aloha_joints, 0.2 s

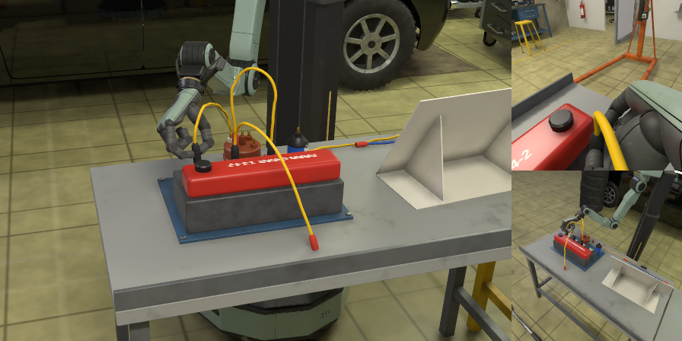R joints -31 16 108 6 -76 48, 588 383 139, -2 61 -79, 100 -3 -5, 5, tips 23 37 129, 25 69 130, 8 54 75, -13 52 67. Torso joints 605. Base. Camera 1418 1545 843, -58 -67 -46, -76 65 2
[-0.538, 0.278, 1.879, 0.104, -1.318, 0.830, 0.04, 0.023, 0.037, 0.129, 0.025, 0.069, 0.130, 0.008, 0.054, 0.075, -0.013, 0.052, 0.067, 0.605, 0.000, 0.000, 0.000]

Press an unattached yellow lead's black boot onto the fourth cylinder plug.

[-0.539, 0.277, 1.872, 0.103, -1.315, 0.830, 0.00, 0.024, 0.048, 0.125, 0.026, 0.060, 0.126, 0.008, 0.054, 0.075, -0.013, 0.052, 0.067, 0.605, 0.000, 0.000, 0.000]
